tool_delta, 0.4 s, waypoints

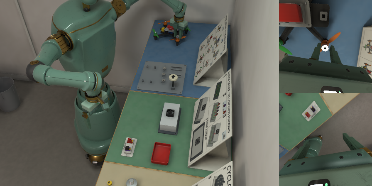R -224 939 857, 0 100 0, -60 0 -80, 110. L 216 1078 1715, 0 100 0, 77 1 -63, 30. Base. Camera 2006, -3 68 73, 100 4 0

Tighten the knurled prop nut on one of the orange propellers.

R500500500 L499500500499500457500 B500500500
